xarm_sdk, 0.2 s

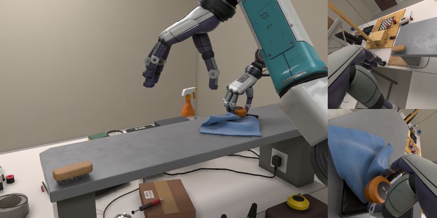R 561 -491 34, 7 -6 -100, 71 70 1, 52, tips 17 13 123, 21 79 123, 4 81 124, -13 73 119, -28 73 108. L 627 130 276, 0 0 -100, -100 0 0, 93, tips 15 10 122, 21 -103 119, 4 -105 123, -13 -106 119, -28 -102 98. Camera 486 720 409, 27 -91 -30, -96 -28 -1
right.set_servo_cartesian([561.2, -491.4, 33.9, 179.3, 5.5, 134.5])
right.set_gripper_position(477)
right.move_thumb(16.6, 12.6, 122.6)
right.move_index(21.3, 79.0, 122.9)
right.move_middle(3.9, 80.5, 123.6)
right.move_ring(-13.0, 72.6, 119.2)
right.move_little(-27.9, 73.4, 107.8)
left.set_servo_cartesian([627.2, 130.4, 275.6, -180.0, 0.0, -90.0])
left.set_gripper_position(850)
left.move_thumb(15.0, 9.7, 122.0)
left.move_index(21.3, -103.4, 119.1)
left.move_middle(3.9, -104.9, 122.9)
left.move_ring(-12.6, -105.6, 119.4)
left.move_little(-28.4, -101.5, 98.4)

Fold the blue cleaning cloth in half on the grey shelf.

right.set_servo_cartesian([563.4, -495.3, 26.6, 179.8, 5.5, 134.5])
right.set_gripper_position(343)
right.move_thumb(16.2, 31.4, 118.6)
right.move_index(20.6, 67.0, 121.9)
right.move_middle(4.3, 71.1, 122.2)
right.move_ring(-12.6, 70.2, 118.9)
right.move_little(-27.8, 73.4, 108.2)
left.set_servo_cartesian([628.2, 129.5, 275.1, -180.0, 0.0, -90.0])
